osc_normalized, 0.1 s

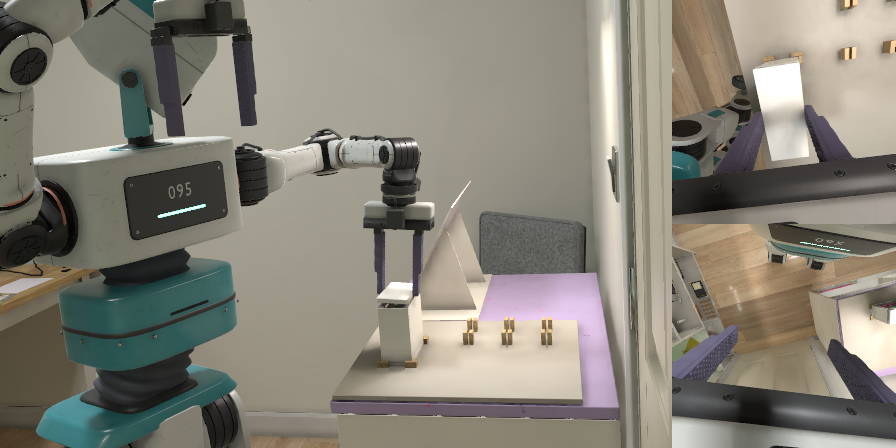R 300 -55 1348, 0 0 -100, 0 100 0, 128. L 265 413 984, -5 -7 -100, 92 38 -8, 57. Base. Camera 1144 -856 1396, -62 77 -18, 79 61 -9

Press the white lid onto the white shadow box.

[0.000, 0.000, 0.000, 0.000, 0.000, 0.000, -1.00, 0.002, -0.002, -0.003, 0.030, -0.029, 0.000, 0.26, 0.000, 0.000, 0.000]
